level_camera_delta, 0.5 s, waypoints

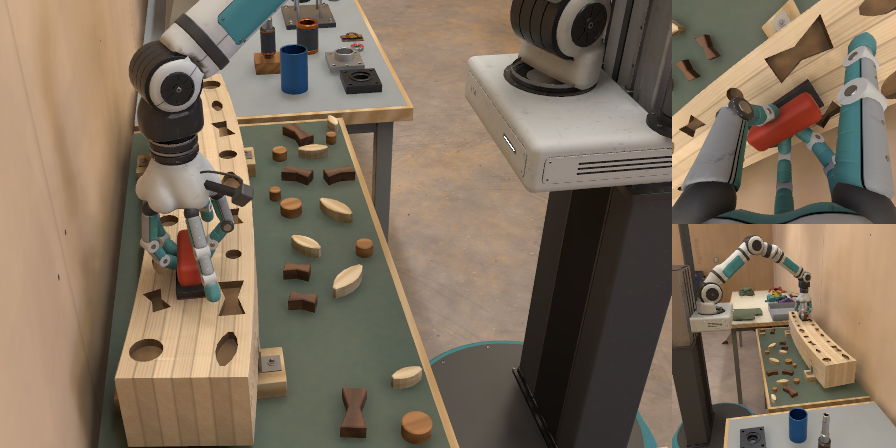R -198 642 889, 0 100 0, -99 0 -15, 29, tips 0 -24 146, 100 -33 140, 13 18 146, -12 18 146, -89 -29 145. Base. Camera 826, 0 56 83, 100 0 0

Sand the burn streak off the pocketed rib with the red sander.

R486505597500500500485t500525486i500500500m494477488r505480490l500500500 B500500500
